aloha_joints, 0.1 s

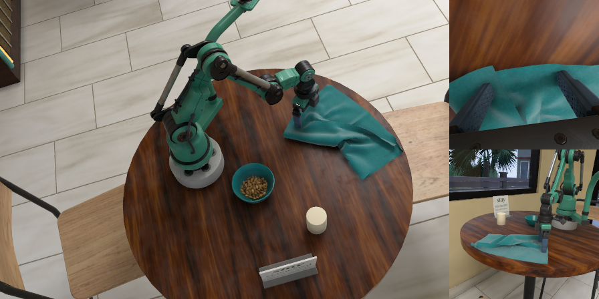R joints -55 39 147 0 90 59, 190 272 759, 0 -1 -100, 6 100 -1, 76. Camera 560 -387 1866, -39 35 -85, 84 52 -17
[-0.962, 0.673, 2.564, -0.003, 1.579, 1.026, 1.00]

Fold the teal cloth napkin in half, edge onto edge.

[-0.961, 0.622, 2.521, -0.005, 1.582, 1.025, 1.00]
